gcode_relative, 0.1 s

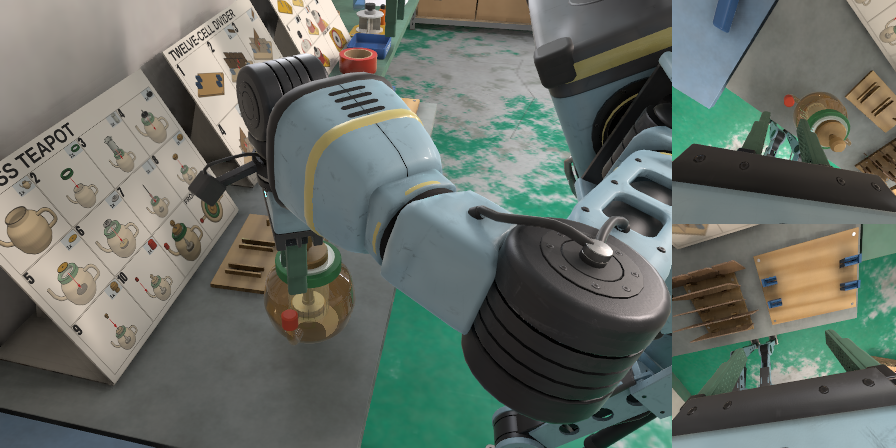R 434 -342 1073, 0 0 -100, 0 -100 0, 110. L 444 353 990, 1 -1 -100, 44 -90 1, 38. Base. Camera 283 830 1409, 19 -79 -58, -97 -23 0

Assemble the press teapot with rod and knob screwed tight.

T2 G91 G1 X-5.8 Y3.0 Z19.8
